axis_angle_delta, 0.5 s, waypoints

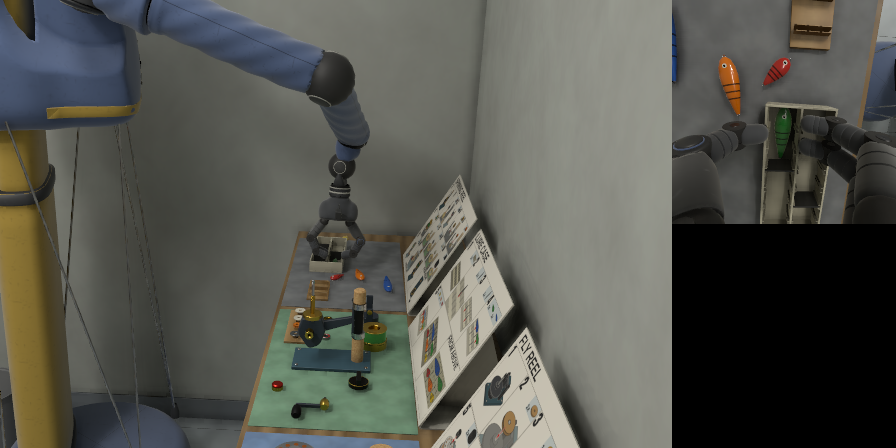R 692 -78 36, -8 -11 -99, -95 31 4, 36, tips 0 -30 158, 15 28 160, -15 29 160. Camera 170 -2038 811, 24 92 -32, 97 -25 3

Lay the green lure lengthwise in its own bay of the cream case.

position: -1.6 0.6 4.2; rotation: 0.95 0.32 0.02 1.6; gripper: 10.2; thumb: 0.0 -3.7 1.8; index: 0.0 3.8 1.8; middle: 0.0 3.7 1.8
